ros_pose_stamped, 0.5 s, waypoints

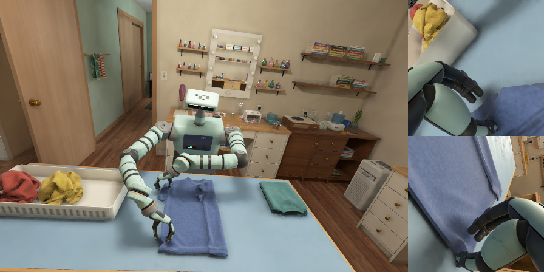R 719 -150 837, 42 0 -91, 0 100 0, 26, tips 13 21 104, 18 59 105, 4 59 105. L 425 -181 836, 0 0 -100, 0 100 0, 35, tips 12 -16 104, 18 -63 105, 3 -63 105. Base. Camera 1221 -96 1514, -91 11 -41, 7 99 11
right_pose: {position: {x: 0.7193, y: -0.1497, z: 0.8371}, orientation: {x: -0.001, y: 0.977, z: 0.001, w: 0.213}}
right_gripper: {position: 0.0256}
right_thumb: {thumb_x: 0.0127, thumb_y: 0.0206, thumb_z: 0.1040}
right_index: {index_x: 0.0177, index_y: 0.0590, index_z: 0.1052}
right_middle: {middle_x: 0.0039, middle_y: 0.0586, middle_z: 0.1049}
left_pose: {position: {x: 0.4247, y: -0.1811, z: 0.8363}, orientation: {x: 0.000, y: 1.000, z: 0.001, w: 0.001}}
left_gripper: {position: 0.0348}
left_thumb: {thumb_x: 0.0121, thumb_y: -0.0157, thumb_z: 0.1041}
left_index: {index_x: 0.0180, index_y: -0.0627, index_z: 0.1052}
left_middle: {middle_x: 0.0032, middle_y: -0.0635, middle_z: 0.1050}
base: {forward: 0.0000, left: 0.0000, turn_left: 0.000}

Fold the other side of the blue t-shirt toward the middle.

right_pose: {position: {x: 0.7186, y: -0.1500, z: 0.8123}, orientation: {x: 0.003, y: 0.978, z: 0.001, w: 0.208}}
right_gripper: {position: 0.0259}
right_thumb: {thumb_x: 0.0127, thumb_y: 0.0212, thumb_z: 0.1041}
right_index: {index_x: 0.0177, index_y: 0.0587, index_z: 0.1053}
right_middle: {middle_x: 0.0038, middle_y: 0.0594, middle_z: 0.1049}
left_pose: {position: {x: 0.4239, y: -0.1807, z: 0.8120}, orientation: {x: 0.000, y: 1.000, z: 0.001, w: 0.001}}
left_gripper: {position: 0.0349}
left_thumb: {thumb_x: 0.0122, thumb_y: -0.0155, thumb_z: 0.1041}
left_index: {index_x: 0.0179, index_y: -0.0614, index_z: 0.1051}
left_middle: {middle_x: 0.0032, middle_y: -0.0626, middle_z: 0.1049}
base: {forward: -0.0002, left: 0.0000, turn_left: 0.000}
